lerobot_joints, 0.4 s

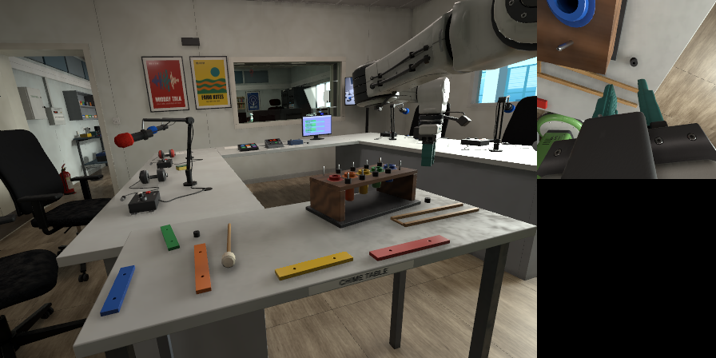R joints 23 82 88 63 -82 -89 -98, 646 -507 147, 0 1 -100, 20 -98 -1, 32. Torso joints 440. Base. Camera 297 429 340, 77 -59 -25, -62 -78 -6
{"j1.pos": 23.1, "j2.pos": 81.6, "j3.pos": 88.0, "j4.pos": 63.3, "j5.pos": -81.8, "j6.pos": -88.5, "j7.pos": -98.0, "grip.pos": 34, "t1.pos": 439.8, "forward.pos": 0.0, "left.pos": 0.0, "turn_left.pos": 0.0}

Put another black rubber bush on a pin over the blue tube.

{"j1.pos": 26.9, "j2.pos": 75.7, "j3.pos": 90.5, "j4.pos": 56.0, "j5.pos": -78.4, "j6.pos": -81.5, "j7.pos": -101.0, "grip.pos": 34, "t1.pos": 439.5, "forward.pos": 0.2, "left.pos": 0.1, "turn_left.pos": 0.0}
